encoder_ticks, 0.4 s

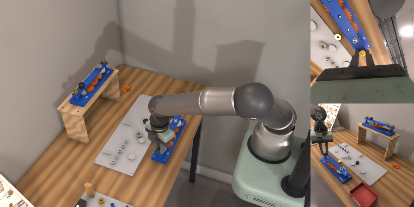R joints -77 44 -68 120 53 54 93, 430 175 66, 0 0 -100, -91 41 0, 19. Torso joints 494. Camera 122 903 1025, 30 -67 -67, -92 -39 -2
1172,2547,1273,3417,2646,2664,3106,19,494

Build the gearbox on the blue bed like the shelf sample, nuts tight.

1133,2637,1188,3417,2732,2744,3545,0,495
